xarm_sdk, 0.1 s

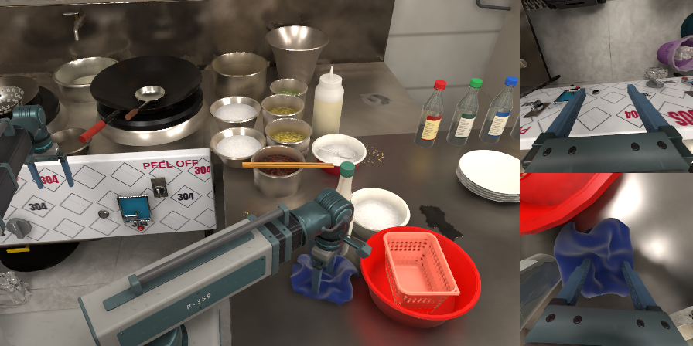R 257 -547 16, 1 0 -100, -76 65 0, 60. L 694 195 16, 0 0 -100, 0 100 0, 80. Camera -369 -336 863, 78 -7 -63, -10 -100 0
right.set_servo_cartesian([257.2, -547.4, 16.0, -179.8, 0.3, -130.5])
right.set_gripper_position(638)
left.set_servo_cartesian([694.4, 194.6, 16.0, 179.9, -0.1, -180.0])
left.set_gripper_position(850)

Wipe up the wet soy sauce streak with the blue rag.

right.set_servo_cartesian([256.8, -547.3, 11.2, -179.8, 0.3, -130.5])
left.set_servo_cartesian([694.8, 195.4, 9.6, 180.0, -0.1, -180.0])
